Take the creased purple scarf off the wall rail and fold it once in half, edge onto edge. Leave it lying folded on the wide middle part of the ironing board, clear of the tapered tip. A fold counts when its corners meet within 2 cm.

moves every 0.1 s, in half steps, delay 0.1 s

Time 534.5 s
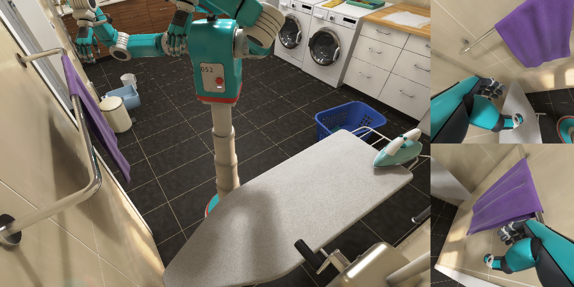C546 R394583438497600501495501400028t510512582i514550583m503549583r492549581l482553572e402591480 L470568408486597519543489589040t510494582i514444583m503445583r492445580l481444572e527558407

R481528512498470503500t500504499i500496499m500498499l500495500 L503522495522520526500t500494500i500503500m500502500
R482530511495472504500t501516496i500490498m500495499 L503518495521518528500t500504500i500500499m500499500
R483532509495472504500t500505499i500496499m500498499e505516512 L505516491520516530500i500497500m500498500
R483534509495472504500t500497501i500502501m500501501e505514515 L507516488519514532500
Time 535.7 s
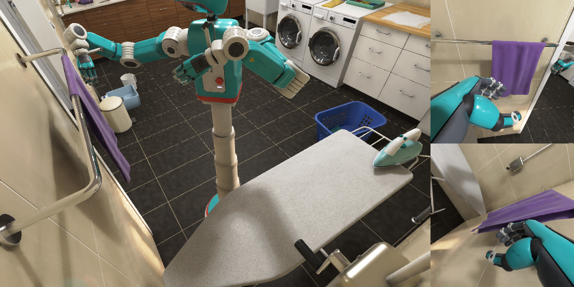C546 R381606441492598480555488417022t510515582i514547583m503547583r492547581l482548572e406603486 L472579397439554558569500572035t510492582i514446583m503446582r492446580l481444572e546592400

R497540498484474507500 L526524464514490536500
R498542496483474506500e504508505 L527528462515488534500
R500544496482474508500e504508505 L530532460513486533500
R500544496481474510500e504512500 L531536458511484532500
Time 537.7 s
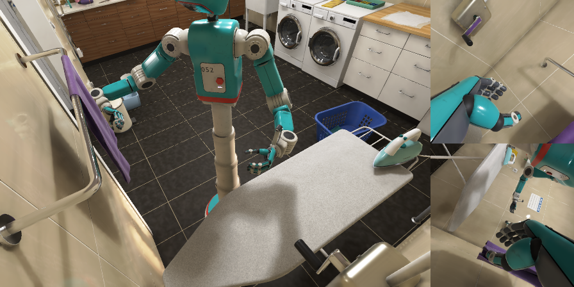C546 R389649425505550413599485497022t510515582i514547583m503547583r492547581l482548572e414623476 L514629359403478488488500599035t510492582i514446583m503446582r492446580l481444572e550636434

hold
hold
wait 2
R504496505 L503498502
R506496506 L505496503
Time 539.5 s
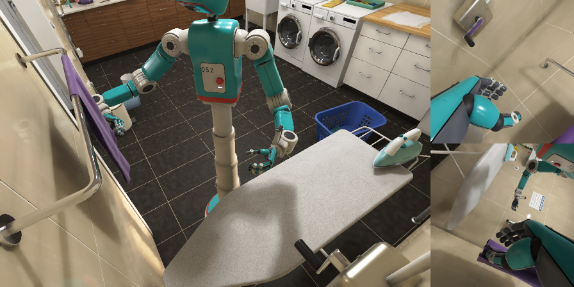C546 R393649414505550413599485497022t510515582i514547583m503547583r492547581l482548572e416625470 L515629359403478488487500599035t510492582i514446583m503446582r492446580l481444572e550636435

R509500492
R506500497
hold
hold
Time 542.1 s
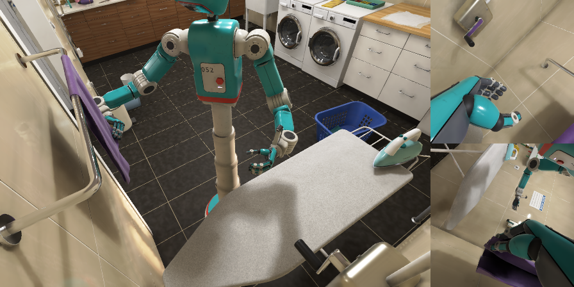C546 R394650412505550413599485497000t510526583i517534583m503531584r492528581l483530572e416626469 L515629359403478488487500599035t510492582i514446583m503446582r492446580l481444572e550636435

hold
hold
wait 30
R510494503499498497500
R519488504497496494500
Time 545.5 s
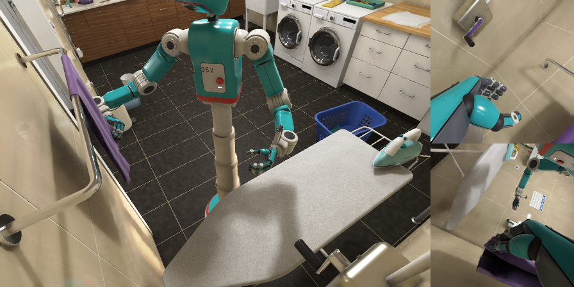C546 R394650412505550413599485497000t510526583i517534583m503531584r492528581l483530572e416626469 L515629359403478488487500599035t510492582i514446583m503446582r492446580l481444572e550636435

R532482505494492487500
R544474504490488481500
R554468503489488475500
R560462500489488471500e521518508
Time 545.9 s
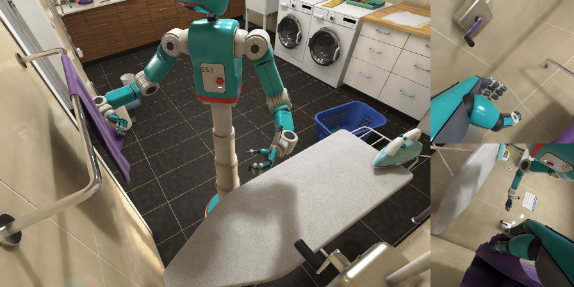C546 R402645412516544412596474504000t510526583i517534583m503531584r492528581l483530572e419629471 L515629359403478488487500599035t510492582i514446583m503446582r492446580l481444572e550636435

R560458496491488467500e521516503
R559458490492490465500e523518497
R557456485494492466500
R557454482495492465500
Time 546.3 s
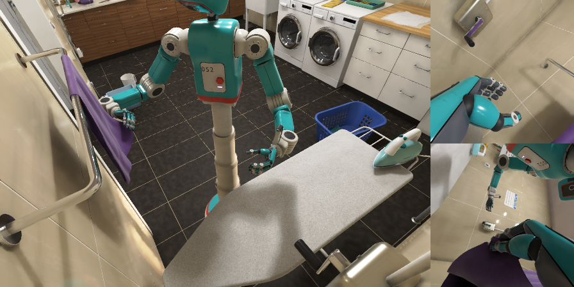C546 R413638411530534411588455513000t510526583i517534583m503531584r492528581l483530572e423632472 L515629359403478488487500599035t510492582i514446583m503446582r492446580l481444572e550636435

R555454481498492464500
R556456479498494464500
R556456479498494464500
R557454482498494464500
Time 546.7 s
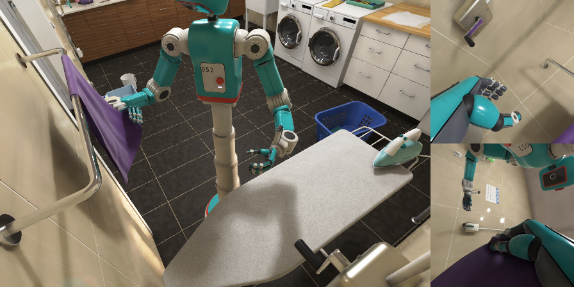C546 R426627406543521412571432518000t510527583i517534583m503531584r492528581l483530572e431637469 L515629359403478488487500599035t510492582i514446583m503446582r492446580l481444572e550636435

R557454482499494465500
R555454481501492466500
R555454481504492465500
R556454479508492466500e529508487
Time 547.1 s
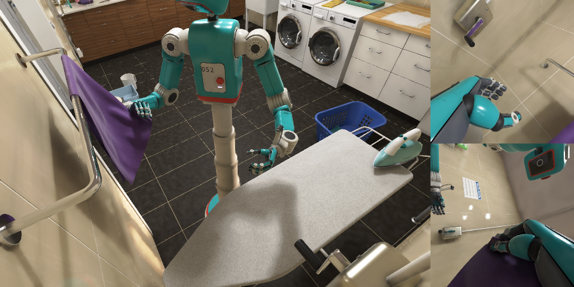C546 R438617401552509415550416521000t510527583i517534583m503531584r492528581l483530572e439640466 L515629359403478488487500599035t510492582i514446583m503446582r492446580l481444572e550636435

R558452480510492467500e516504493
R557452482510490467500e505502496
R556452484512490468500e504500493
R555452481512490468500e520502482
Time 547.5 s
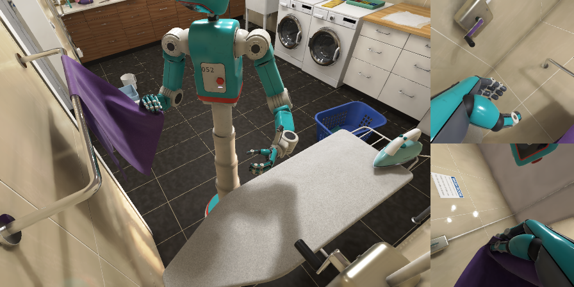C546 R449608397558503419529406517000t510527583i517534583m503531584r492528581l483530572e441641465 L515629359403478488487500599035t510492582i514446583m503446582r492446580l481444572e550636435

R557454482512492468500
R559454481512492468500
R562452481513492466500
R566450483511492465500
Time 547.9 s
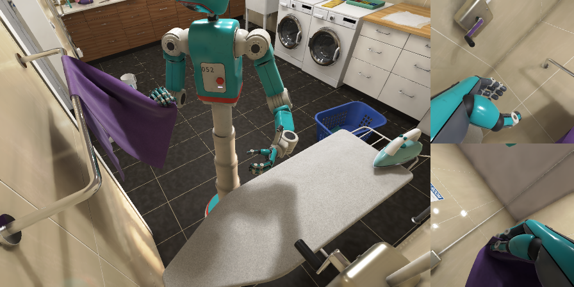C546 R462598392563495422504401509000t510527583i517534583m503531584r492528581l483530572e447641461 L515629359403478488487500599035t510492582i514446583m503446582r492446580l481444572e550636435

R568448486510494467500
R571448486510494467500
R573446487510494467500
R574448488512494468500
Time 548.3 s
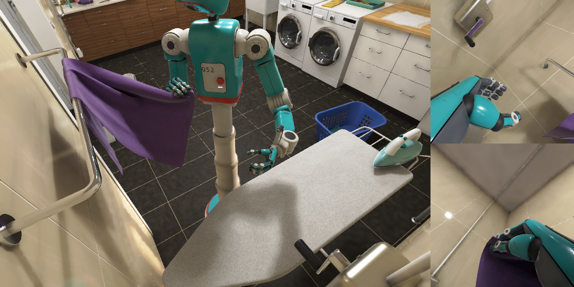C546 R479585387564484425475403500000t510527583i517534583m503530584r492528581l483530572e456640453 L515629359403478488487500599035t510492582i514446583m503446582r492446580l481444572e550636435

R566452490511494469500
R553460492509496473500
R537470496507498481500e502478460
R523480500504498489500e504484472
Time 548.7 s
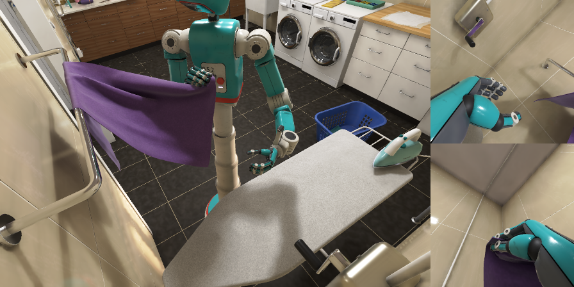C546 R492576384563476426456411491000t510527583i517534583m503530584r492528581l483530572e456635443 L515629359403478488487500599035t510492582i514446583m503446582r492446580l481444572e550636435

R511488502e504492486
Re504496493
hold
hold
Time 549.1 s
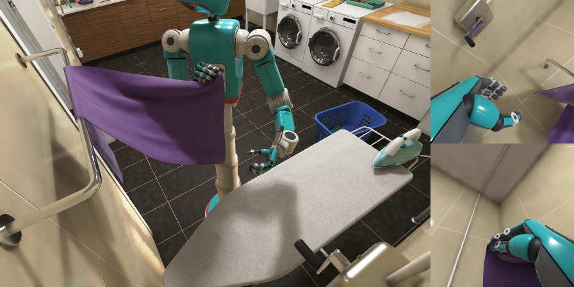C546 R495574383563475426453412490000t510527583i517534583m503530584r492528581l483530572e456634441 L515629359403478488487500599035t510492582i514446583m503446582r492446580l481444572e550636435

hold
hold
R494498506
R492498507
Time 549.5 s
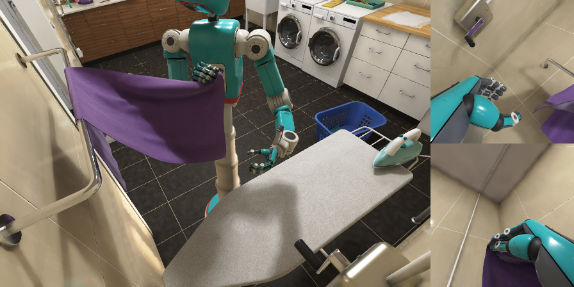C546 R495574383563475426453412490000t510527583i517534583m503530584r492528581l483530572e456634441 L515629359403478488487500599035t510492582i514446583m503446582r492446580l481444572e550636435

hold
hold
hold
hold
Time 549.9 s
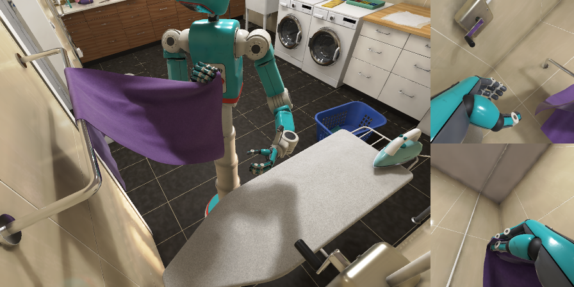C546 R494574384563475426453412490000t510527583i517534583m503530584r492528581l483530572e455634441 L515629359403478488487500599035t510492582i514446583m503446582r492446580l481444572e550636435

hold
hold
hold
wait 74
L492496507501498498500t500498500i500501500r500504500l501504500
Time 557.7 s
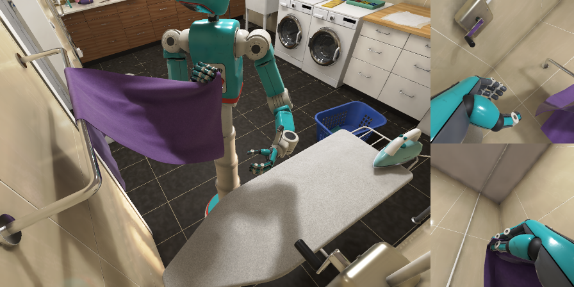C546 R494574384563475426453412490000t510527583i517534583m503530584r492528581l483530572e455634441 L515629359403478488487500599035t510492582i514446583m503446582r492446580l481444572e550636435

L482494511501494498500t501486498i500507500m500503500
L470490515500486500500t500497500i500504500m500504500l500503500
L459488518500482500500t501486497i500508499m500505499
L452486519500480500500t499504501i500499500m500502500
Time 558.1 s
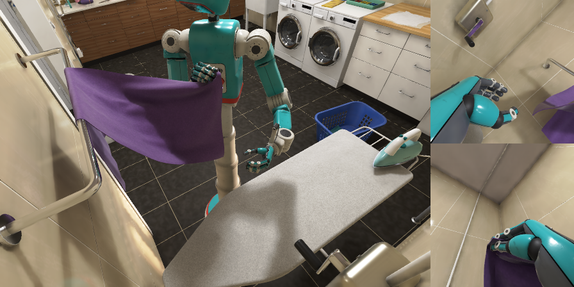C546 R494574384563475426453412490000t510527583i517534583m503530584r492528581l483530572e455634441 L511628361404478481480500598024t511484581i514451583m503449582r492450580l482448572e549638438

L450484515500480500500
L451484509500486500500m500499501
L454486503498490499500
L463490500
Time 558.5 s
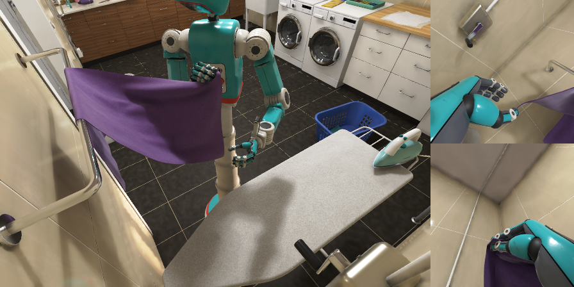C546 R494574384563475426453412490000t510527583i517534583m503530584r492528581l483530572e455634441 L501625362407479469469500595027t510487582i514450583m503450583r492450580l482448572e549638438

L470492496
L479492497
L487494499
L493498500
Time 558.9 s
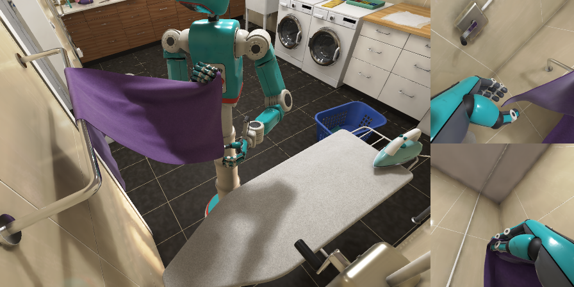C546 R494574383563475426453412490000t510527583i517534583m503530584r492528581l483530572e455634441 L496624361408479468467500594028t510487582i514450583m503450583r492450580l482448572e549637434

L496498502
hold
hold
hold
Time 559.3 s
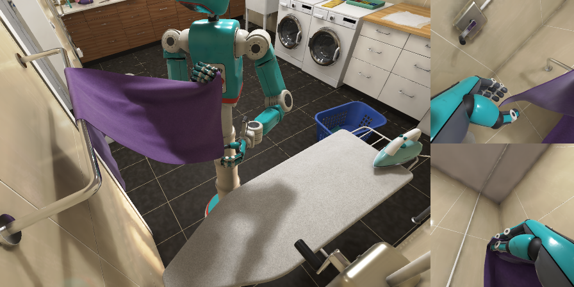C546 R494574384563475426453412490000t510527583i517534583m503530584r492528581l483530572e455634441 L495624361408479468467500594028t510487582i514450583m503450583r492450580l482448572e549636434

hold
L497498505
L494498506
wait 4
Lt500494500i500505500m500505500r500505500l500506500
hold
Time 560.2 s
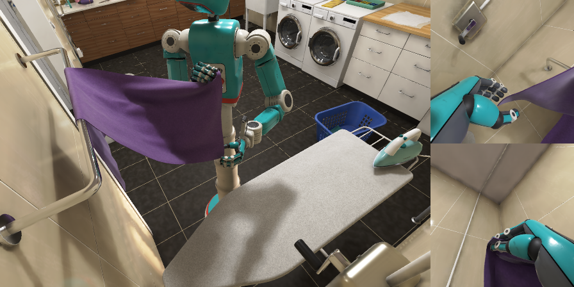C546 R494574384563475426453412490000t510527583i517534583m503530584r492528581l483530572e455634441 L494624361408479468467500595028t510487582i514450583m503450583r492450580l482448572e549636434

Lt500494500m500505500r500505500l500505500
Lt500495500i500505500m500505500r500505500l500505500
Lt500495500m500505500r500505500l500505500
Lt500495500i500505500m500505500r500505500l500505500
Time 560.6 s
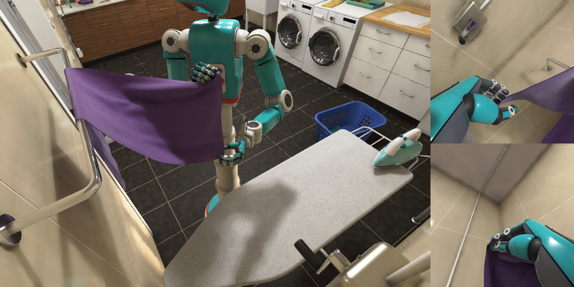C546 R494574384563475426453412490000t510527583i517534583m503530584r492528581l483530572e455634441 L494624361408479468467500595014t510480582i514456583m503457583r492457580l481456572e549636434

Lt500494500i500505500m500506500r500505500l501505500
Lt500494500i500505500m500506500r500505500l501505500
Lt500494500i500505500m500506500r500505500l500505500
Lt500494500i500505500m500506500r500506500l500505500
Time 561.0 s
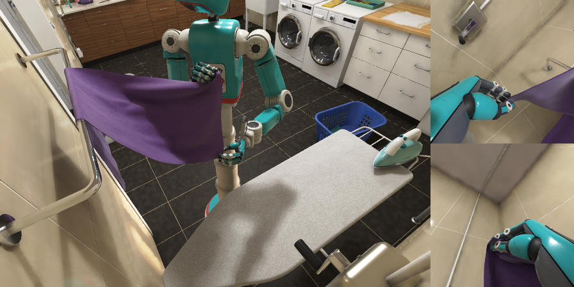C546 R494574384563475426453412490000t510527583i517534583m503530584r492528581l483530572e455634441 L494624361408479468467500594002t510474583i514462583m503463583r492462581l482461572e549636434

Lt500494499i500505499m500506499r500506500l500505500
Li500507498m500507499r500506500l501505500
Lt500493498l501504500
Lt500495499
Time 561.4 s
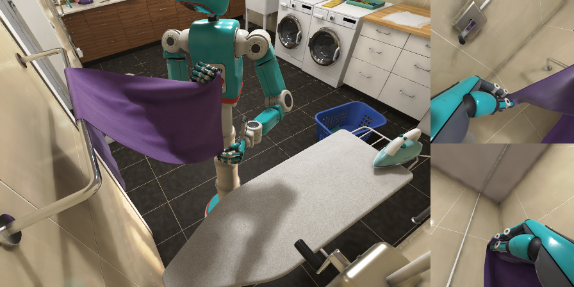C546 R494574384563475426453412490000t510527583i517534583m503530584r492528581l483530572e455634441 L494624361408479468467500594000t510473583i515465583m502468584r492470581l482468572e549636434

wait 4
Lt500489497i499503499m501504498
Lt501484495i499506498m501505497
hold
hold
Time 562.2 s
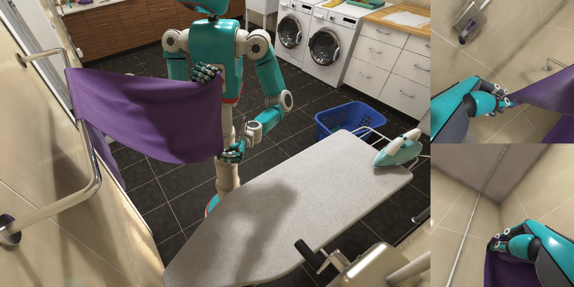C546 R494574384563475426453412490000t510527583i517534583m503530584r492528581l483530572e455634441 L494624361408479468467500594000t510473583i515465583m502470584r492471581l482470572e549636434

Lt501485495i498508497
hold
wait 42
R500498504501500498500 L505490496501502498500
R500498504502498497500e494494494 L511480488503502495500
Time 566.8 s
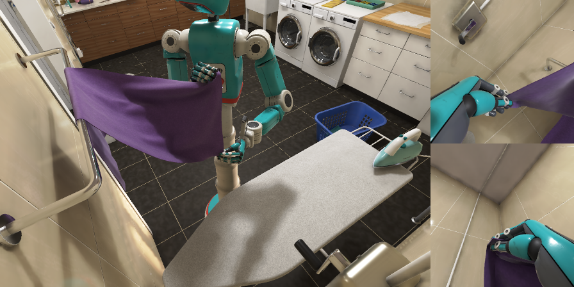C546 R494574384563475426453412490000t510527583i517534583m503530584r492528581l483530572e455634441 L494623361408479468467500595000t510471583i514464584m502471583r492471581l482470572e551635432

R502496504504496493500e490492490 L526468476503502490500
R502494504507496492500 L536458466504504486500
R502494504509496492500 L545446454506506482500
R504494505510494490500 L552436449508506479500
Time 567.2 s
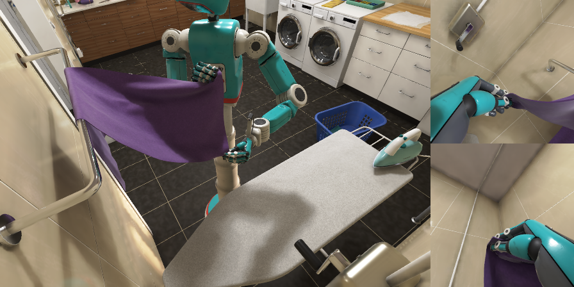C546 R495574384563475427450415486000t510527583i517534583m503530584r492528581l483530572e454633440 L499618355406486470470500595000t510471583i514464584m502471583r492471581l482470572e559625425

R506492506511492488500 L556430451507506476500
R509492508511492488500e499488486 L557428457505504475500
R511492509512492491500e494484483 L555428469504504477500
R513492510513490494500e497486482 L551428479506504478500e511412493
